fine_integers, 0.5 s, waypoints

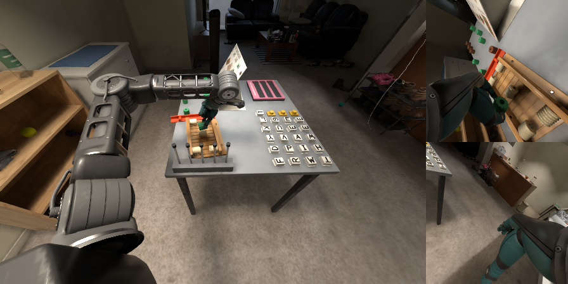R 433 -365 162, 0 0 -100, 100 0 0, 96, tips 15 -12 123, 21 106 124, 4 106 125, -13 107 122. L 381 526 125, -55 -11 -83, -27 -92 29, 18, tips 15 -24 124, 15 -68 125, 7 -45 63, -10 -44 56. Base. Head 63 49. Camera 195 70 560, 30 59 -75, 89 -45 0
43268,-36518,16241,-22202,-22214,0,9600,1494,-1195,12309,2112,10564,12424,395,10618,12530,-1255,10668,12163,38053,52565,12464,27712,-5094,-8002,1764,1472,-2385,12388,1471,-6847,12535,679,-4451,6279,-1003,-4356,5583,0,0,0,11001,8503

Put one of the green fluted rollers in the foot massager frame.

43335,-36553,16162,-22205,-22216,-1,9600,1493,-1193,12310,2112,10562,12425,393,10616,12531,-1256,10666,12164,36405,47120,9064,26779,-5558,-9941,274,1631,-3806,12125,1721,-5521,12249,681,-4457,6276,-1000,-4267,5578,0,1,-3,10981,8505
